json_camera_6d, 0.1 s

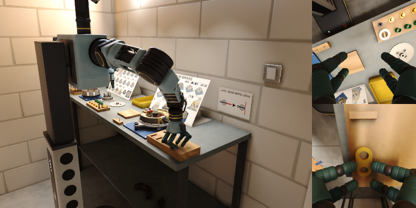R 93 198 1040, 5 97 22, 80 -17 58, 20, tips 18 -18 109, 19 18 109, -19 18 109, -19 -18 109. L -310 -127 1561, 0 96 28, -25 -28 93, 62, tips 18 39 131, 19 -39 131, -19 -39 132, -19 40 132. Base. Camera 527, 0 -96 -29
{"right": {"position": [0.093, 0.198, 1.040], "rotation": [-0.599, -0.152, 0.786, 0.799, -0.172, 0.576], "gripper": 0.020, "thumb": [0.018, -0.018, 0.109], "index": [0.019, 0.018, 0.109], "middle": [-0.019, 0.018, 0.109], "ring": [-0.019, -0.018, 0.109]}, "left": {"position": [-0.310, -0.127, 1.561], "rotation": [-0.968, 0.072, -0.241, -0.251, -0.275, 0.928], "gripper": 0.062, "thumb": [0.018, 0.039, 0.131], "index": [0.019, -0.039, 0.131], "middle": [-0.019, -0.039, 0.132], "ring": [-0.019, 0.040, 0.132]}, "base": [0.000, 0.000, 0.000]}

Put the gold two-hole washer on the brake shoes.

{"right": {"position": [0.094, 0.199, 1.040], "rotation": [-0.599, -0.150, 0.786, 0.799, -0.172, 0.576], "gripper": 0.011, "thumb": [0.018, -0.013, 0.109], "index": [0.019, 0.013, 0.109], "middle": [-0.019, 0.013, 0.109], "ring": [-0.019, -0.013, 0.109]}, "left": {"position": [-0.310, -0.127, 1.561], "rotation": [-0.968, 0.072, -0.241, -0.251, -0.276, 0.928], "gripper": 0.062, "thumb": [0.018, 0.039, 0.131], "index": [0.019, -0.039, 0.131], "middle": [-0.019, -0.039, 0.132], "ring": [-0.019, 0.039, 0.132]}, "base": [0.000, 0.000, 0.000]}
